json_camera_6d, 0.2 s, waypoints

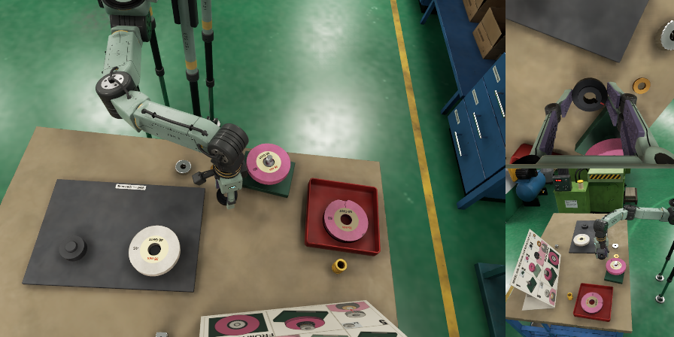R -70 68 983, -7 49 87, -31 -84 44, 56. Camera 951, 7 -49 -87
{"arm": {"position": [-0.070, 0.068, 0.983], "rotation": [-0.949, 0.234, -0.210, -0.306, -0.842, 0.445], "gripper": 0.056}}

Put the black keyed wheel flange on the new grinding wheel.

{"arm": {"position": [-0.068, 0.051, 0.953], "rotation": [-0.947, 0.242, -0.214, -0.314, -0.840, 0.443], "gripper": 0.047}}
